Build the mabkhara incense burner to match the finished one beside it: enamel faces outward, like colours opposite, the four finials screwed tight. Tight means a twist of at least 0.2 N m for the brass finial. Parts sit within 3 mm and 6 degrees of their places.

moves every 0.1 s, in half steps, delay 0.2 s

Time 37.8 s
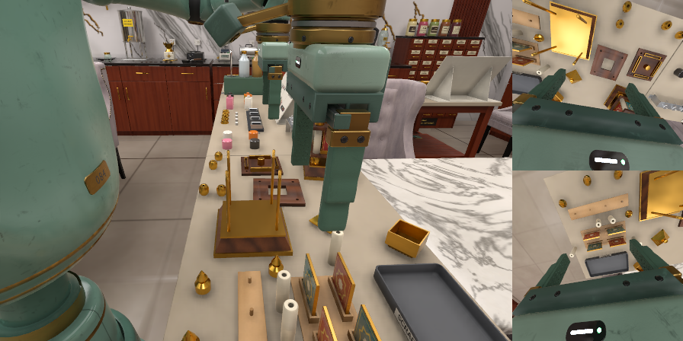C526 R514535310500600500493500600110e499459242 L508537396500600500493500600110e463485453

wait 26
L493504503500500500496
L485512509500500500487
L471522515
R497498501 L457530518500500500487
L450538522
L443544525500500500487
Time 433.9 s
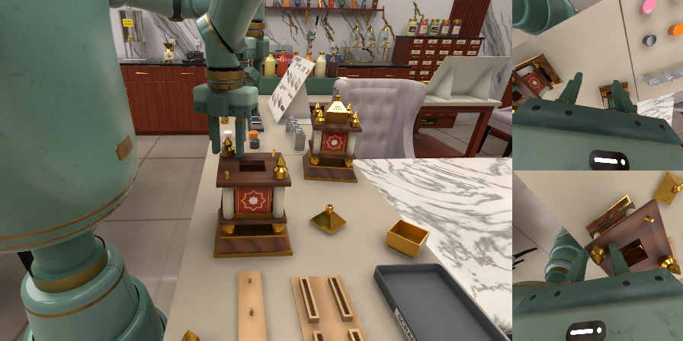C526 R487556381501600500598499478041e500470316 L497536442500600499552501585054e441483488

R500500500
hold
hold
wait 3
R501498498500500500497
R501498498500500500497
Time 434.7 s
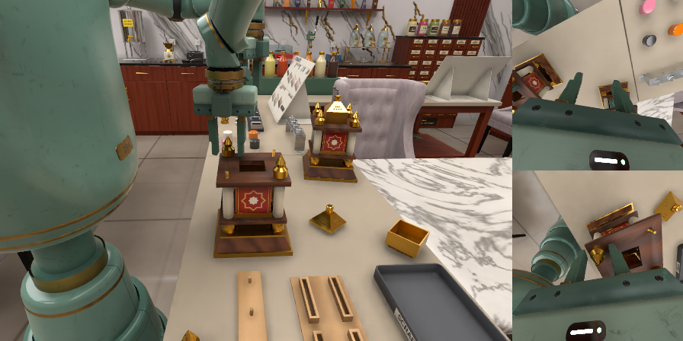C526 R487556381501600500599499488041e499469317 L497536442500600499552501585054e441483488

R500500500500500500497
hold
R498500499500500500497
R498498499
R498498499500500500497
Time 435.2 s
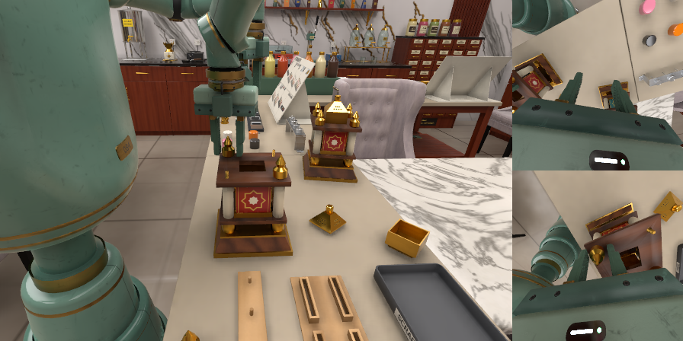C526 R487556381501600500599499488031e500469316 L497536442500600499552501585054e441483488

hold
R500500500500500500497
hold
R500500500500500500497
hold
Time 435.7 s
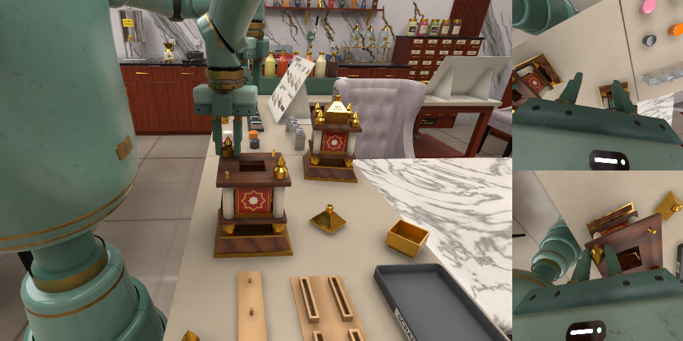C526 R487556381501600500599499488026e500469316 L497536442500600499552501585054e441483488

R500500500500500500497
R500500500500500500497
R500500500500500500497
R500500500500500500497
R500500500500500500497
R500500500500500500497
R500500500500500500497
R500498500500500500497
R500498500500500500497
hold
R500498500500500500497
R500498500500500500497
hold
R500498500500500500497
R500498500500500500497
R500498500500500500497
R500498500500500500497
R500498500500500500497
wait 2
R498498499500518500500
R498498499500550500497
R498498499500570500497
R500498500500576500497
R500500500500578500497
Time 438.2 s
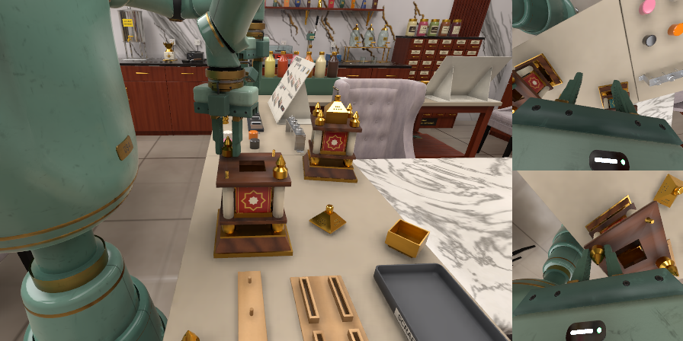C526 R487556381500600500590499457026e500471316 L497536442500600499552501585054e441483488

R500500500501578498500
R500500500501576498500
R500500500500576500500
R498498499500578500500
R498498499500578500500
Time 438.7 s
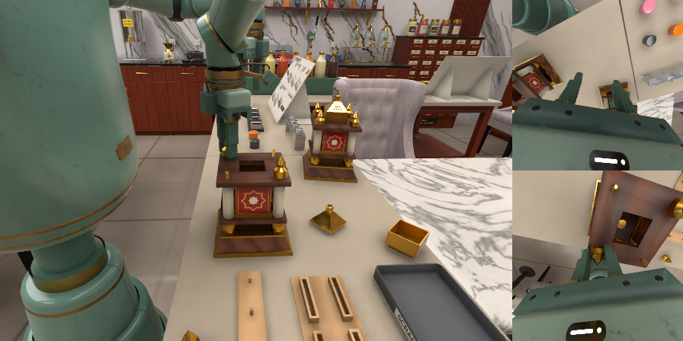C526 R487556381501600500537499407026e500475314 L497536442500600499552501585054e441483488

R498498499500576500500
R498498499500576500497
R498500499500576500500
R500500500500576500497
R500500500502578501500
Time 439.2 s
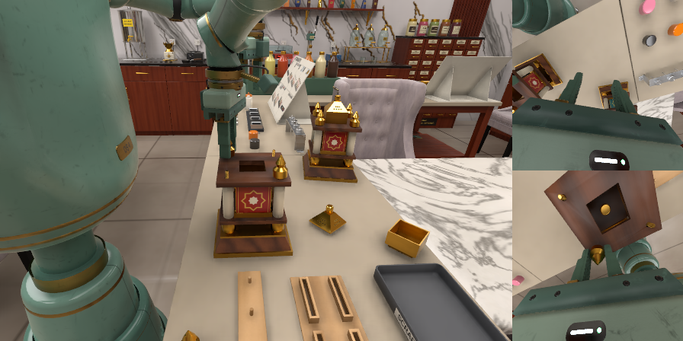C526 R487556380501600499464499407026e500480313 L497536442500600499552501585054e441483488

R500500500502578501497
R498500499500576500500
R498500499500576500500
R498500499500578500500
R498500499500576500500
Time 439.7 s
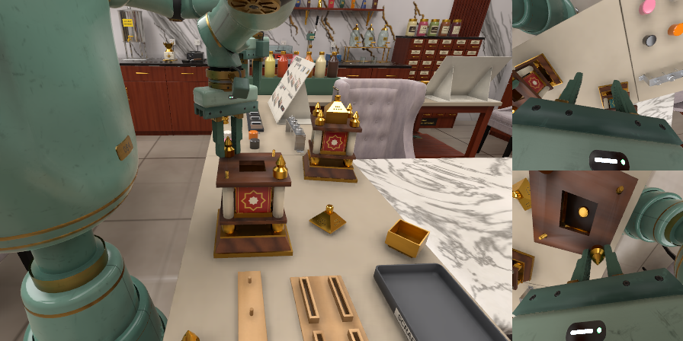C526 R487556380500600499410500456026e500486311 L497536442500600499552501585054e441483488

R500500500500578500500
R500500500500560500500
R498498499500528500497
hold
R498498499500500500497
